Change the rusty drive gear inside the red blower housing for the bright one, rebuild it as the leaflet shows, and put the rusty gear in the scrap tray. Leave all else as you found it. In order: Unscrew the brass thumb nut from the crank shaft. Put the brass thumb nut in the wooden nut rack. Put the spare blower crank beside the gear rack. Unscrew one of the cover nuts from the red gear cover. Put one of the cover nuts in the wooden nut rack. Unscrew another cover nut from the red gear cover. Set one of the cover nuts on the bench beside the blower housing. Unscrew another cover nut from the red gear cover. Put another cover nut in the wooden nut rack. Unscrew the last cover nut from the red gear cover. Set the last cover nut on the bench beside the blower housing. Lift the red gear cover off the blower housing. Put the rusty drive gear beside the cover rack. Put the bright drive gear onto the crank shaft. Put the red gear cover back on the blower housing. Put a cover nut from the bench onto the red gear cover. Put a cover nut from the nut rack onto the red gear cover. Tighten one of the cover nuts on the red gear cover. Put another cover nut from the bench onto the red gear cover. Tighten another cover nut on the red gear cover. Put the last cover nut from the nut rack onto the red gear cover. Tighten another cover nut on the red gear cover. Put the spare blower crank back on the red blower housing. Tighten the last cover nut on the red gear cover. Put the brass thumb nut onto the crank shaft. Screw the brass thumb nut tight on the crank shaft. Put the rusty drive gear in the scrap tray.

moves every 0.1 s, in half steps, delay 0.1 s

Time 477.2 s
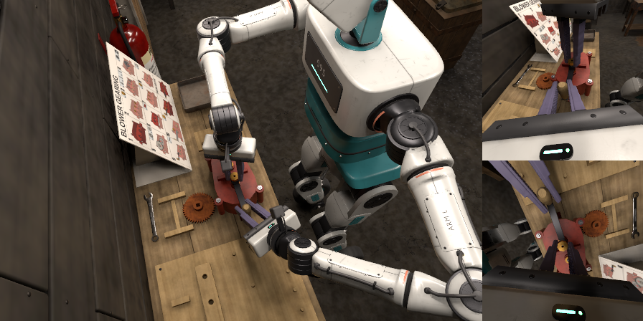C558 R479724373500600500401500515025e469659447 L484721349449553568580500560023e585661278

R498508500 L500498500496500499500
R498510502 L500496502494500499500
R500508502 L500496502494500499500
R500506500500526500500
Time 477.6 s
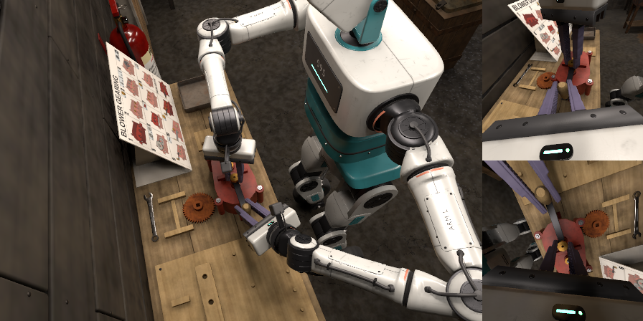C558 R479725373500600500401500515025e469660447 L484721350450556566580501560023e585660278

R500502500500572500500
R500502500500606500500
R500502500500616500500
R500502500500616500500
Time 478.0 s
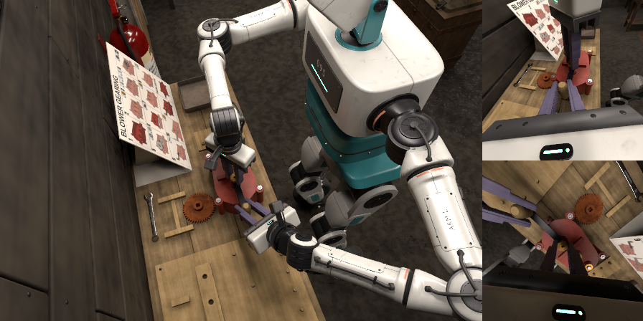C558 R479726373500600500426500567025e469660447 L484721350450556566580502560023e585660278

R500502500500616500500
R500502500500616500500
R500502500500616500500
R500502500500616500500
